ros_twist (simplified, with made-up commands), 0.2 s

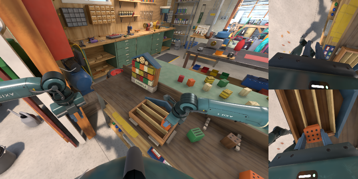R 408 -191 104, 19 11 -98, 70 -71 6, 48. L 377 272 190, 0 0 -100, 69 -72 0, 17. Base. Head 0 40. Camera 114 0 586, 77 0 -64, 0 -100 0

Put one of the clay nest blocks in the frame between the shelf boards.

right_twist: {linear: {x: -0.001, y: -0.006, z: -0.023}, angular: {x: 0.02, y: 0.02, z: 0.00}}
right_gripper: {position: 0.038}
left_twist: {linear: {x: 0.000, y: 0.000, z: 0.000}, angular: {x: 0.00, y: 0.00, z: 0.00}}
left_gripper: {position: 0.017}
cmd_vel: {linear: {x: 0.000, y: 0.000}, angular: {z: 0.00}}
head: {pan: 0.00, tilt: 0.00}
